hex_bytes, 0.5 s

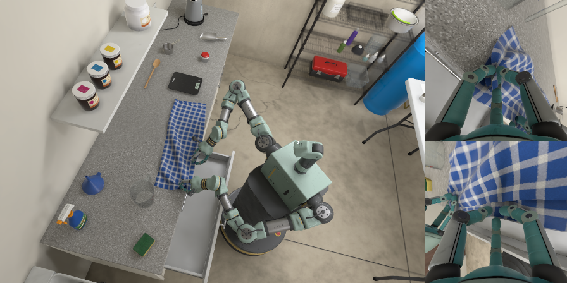R 43 1419 688, -54 72 -44, 56 69 46, 16, tips 0 -16 147, 14 8 146, -14 8 147. L -24 1412 531, -77 62 18, -60 -79 14, 1, tips 0 8 148, 8 -4 149, -7 -2 149. Camera 2348, 9 86 50, 99 -10 0

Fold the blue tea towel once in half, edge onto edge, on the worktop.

800800800800800800DA48008008008008008008008008007CB8137D9800800800AB1800800800800800800800800800
